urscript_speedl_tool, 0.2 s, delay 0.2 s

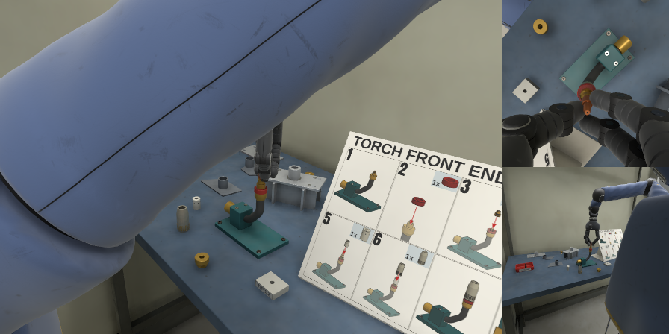R 37 316 698, 0 100 -1, 15 1 99, 0, tips 0 -11 176, 15 14 179, -15 4 175. Camera 495, 1 41 91, 100 -2 0

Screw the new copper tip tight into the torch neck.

speedl(in_tool([0.003, -0.002, -0.001, -0.04, -0.02, 0.33]), a=5)
rq_move(252)
set_thumb([0.000, -0.020, 0.006])
set_index([0.000, 0.021, 0.003])
set_middle([0.000, 0.013, 0.001])
